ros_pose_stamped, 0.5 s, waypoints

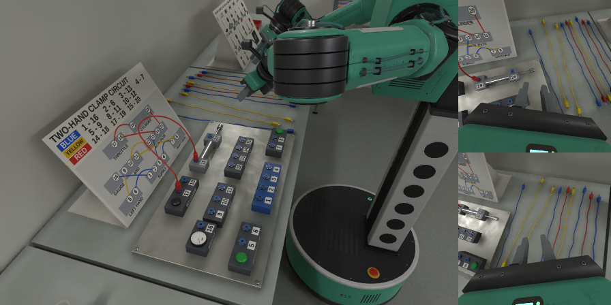R 521 -84 197, 54 26 -80, 43 -90 0, 26. L 488 184 196, 54 -25 -80, -42 -91 0, 26. Base. Camera 282 1012 684, 23 -73 -65, -96 -29 -1
right_pose: {position: {x: 0.5209, y: -0.0837, z: 0.1966}, orientation: {x: -0.926, y: -0.209, z: -0.305, w: 0.070}}
right_gripper: {position: 0.0259}
left_pose: {position: {x: 0.4880, y: 0.1835, z: 0.1956}, orientation: {x: 0.927, y: -0.203, z: 0.308, w: 0.066}}
left_gripper: {position: 0.0259}
base: {forward: 0.0000, left: 0.0000, turn_left: 0.000}

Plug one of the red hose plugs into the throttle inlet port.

right_pose: {position: {x: 0.5205, y: -0.0843, z: 0.1967}, orientation: {x: -0.926, y: -0.209, z: -0.305, w: 0.071}}
left_pose: {position: {x: 0.4877, y: 0.1829, z: 0.1958}, orientation: {x: 0.927, y: -0.203, z: 0.308, w: 0.066}}
base: {forward: 0.0021, left: -0.0779, turn_left: 0.000}
